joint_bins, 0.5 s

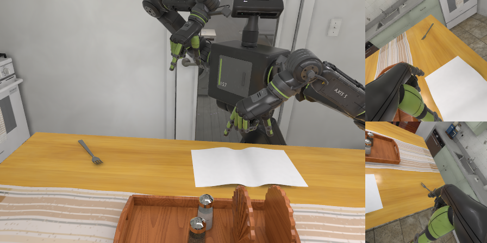R joints 137 20 -87 109 -79 93 -90, 361 1 275, 0 0 -100, 100 0 0, 72, tips 15 -12 123, 15 106 124, 6 44 74, -10 40 66, -22 39 60. L joints 73 75 -44 109 107 -86 -3, 400 303 157, -12 -6 -99, -73 68 5, 72, tips 15 12 123, 15 -106 124, 6 -43 74, -10 -40 66, -22 -39 60. Torso joints 389. Camera 987 690 514, -60 -67 -44, -75 66 3

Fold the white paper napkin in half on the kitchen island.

128 128 128 128 128 128 129 190 128 128 128 128 128 128 128 128 128 128 128 128 128 128 128 174 92 54 110 129 140 74 190 128 128 128 128 128 128 128 128 128 128 128 128 128 128 128 129
